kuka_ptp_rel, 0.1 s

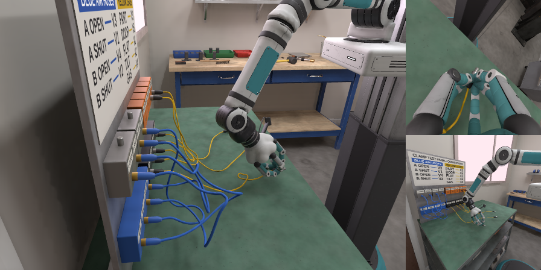R joints -34 76 71 12 73 -62, 403 291 54, -64 -18 -75, -4 98 -21, 4, tips 0 -8 142, 8 -2 143, 4 7 142, -4 13 144, -11 -9 143. Torso joints 889. Base. Camera 638 1001 520, 1 -90 -45, -100 -1 1

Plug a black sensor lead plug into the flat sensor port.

GRIP(12.3)
SET_thumb({thumb_x 0.0, thumb_y 1.1, thumb_z -1.0})
SET_index({index_x -1.6, index_y 1.0, index_z -2.5})
SET_middle({middle_x -0.5, middle_y -1.1, middle_z -2.5})
SET_ring({ring_x 1.1, ring_y -1.1, ring_z -2.6})
SET_little({little_x 1.0, little_y 0.5, little_z -1.5})
